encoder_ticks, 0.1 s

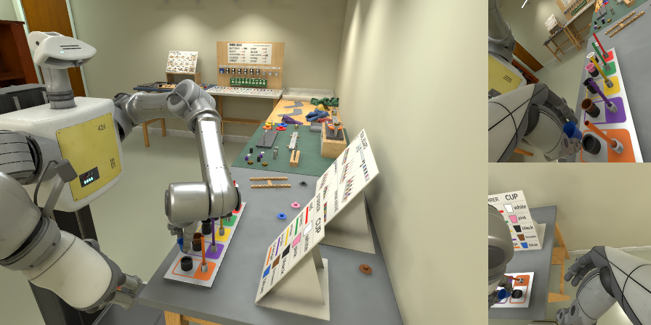R joints 111 111 -115 110 -56 59 -138, 461 -367 221, -26 65 -72, 84 -21 -50, 47, tips 13 19 135, 26 83 135, 7 83 136, -11 44 71. L joints 113 0 -115 57 -39 104 2, 468 -131 96, -11 3 -99, 53 -84 -8, 22, tips 15 -31 135, 26 -68 135, 7 -70 136, -11 -44 70. Torso joints 636. Base. Camera 748 -661 579, -21 89 -40, 97 24 1
3307,3307,740,3301,1410,2721,476,47,13,19,135,26,83,135,7,83,136,-11,44,71,3339,2049,742,2691,1609,3235,2074,22,15,-31,135,26,-68,135,7,-70,136,-11,-44,70,636,0,0,2048

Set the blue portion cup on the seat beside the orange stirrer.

3307,3308,740,3301,1410,2721,475,48,14,19,135,26,83,135,7,82,136,-11,44,71,3304,2042,733,2676,1625,3213,2120,20,14,-32,134,26,-67,135,7,-68,135,-11,-44,70,636,0,0,2048
